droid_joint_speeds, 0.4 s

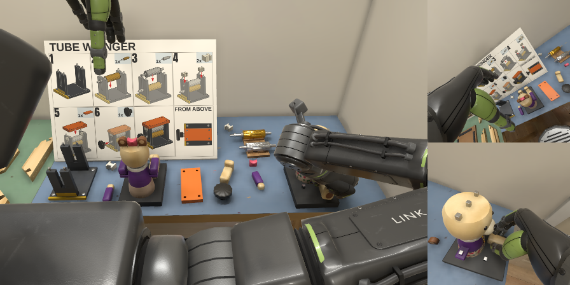R joints -7 107 -8 132 52 -85 152, 370 -471 44, 38 -3 -92, -5 -100 2, 15, tips 16 32 124, 24 61 124, 7 62 125, -10 43 56, -22 42 51. L joints 137 6 -78 89 100 -103 85, 354 -63 361, 0 0 -100, -100 0 0, 96, tips 15 12 123, 21 -106 124, 4 -106 125, -13 -107 122, -28 -104 102. Torso joints 283. Camera -109 -205 546, 78 -3 -62, -4 -100 0

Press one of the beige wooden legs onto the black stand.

[0.07, 0.02, -0.06, -0.01, 0.02, 0.02, -0.02, 1.00, 0.000, 0.000, 0.000, 0.000, 0.000, 0.000, 0.000, 0.000, 0.000, 0.000, 0.000, 0.000, 0.000, 0.000, 0.000, 0.00, 0.00, 0.00, 0.00, 0.00, 0.00, 0.00, 0.00, 0.000, 0.000, 0.000, 0.000, 0.000, 0.000, 0.000, 0.000, 0.000, 0.000, 0.000, 0.000, 0.000, 0.000, 0.000, 0.000]
